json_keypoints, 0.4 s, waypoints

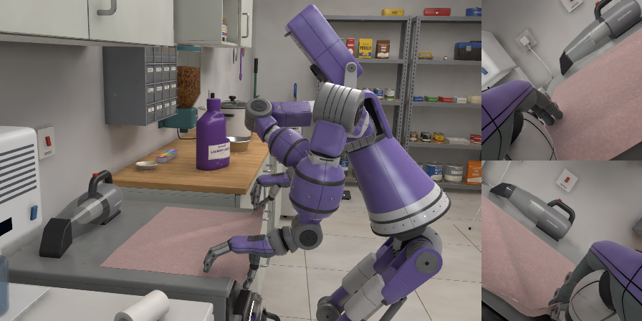R 350 62 38, 42 5 -91, 90 10 42, 0, tips 14 41 124, 21 48 125, 3 47 125, -13 47 122. L 367 476 -8, 45 3 -89, -89 -6 -45, 89, tips 15 5 124, 21 -98 125, 4 -99 126, -12 -99 121. Camera 176 1543 502, 15 -97 -21, -99 -16 2
{"right": {"points": [299.8, 56.4, 146.5, 341.2, 61.0, 33.6, 359.3, 62.9, 42.0], "thumb": [14.3, 41.3, 124.0], "index": [21.4, 48.3, 125.0], "middle": [3.0, 47.0, 125.3], "ring": [-12.8, 46.7, 121.9]}, "left": {"points": [312.6, 471.8, 98.8, 318.7, 472.4, -32.8, 415.1, 479.3, 16.5], "thumb": [15.3, 5.0, 123.9], "index": [20.9, -98.5, 124.9], "middle": [4.2, -98.6, 125.7], "ring": [-12.3, -98.9, 121.4]}}

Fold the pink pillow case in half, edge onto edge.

{"right": {"points": [299.8, 56.4, 146.5, 341.3, 60.9, 33.6, 359.3, 62.9, 42.0], "thumb": [21.1, 81.8, 98.9], "index": [17.8, 23.0, 110.9], "middle": [5.9, 34.4, 117.4], "ring": [-12.7, 46.6, 121.9]}, "left": {"points": [321.7, 471.6, 113.7, 328.0, 472.2, -17.7, 424.0, 479.1, 31.3], "thumb": [15.1, 5.0, 123.9], "index": [20.9, -98.3, 125.2], "middle": [4.0, -98.0, 125.6], "ring": [-12.3, -98.6, 121.2]}}
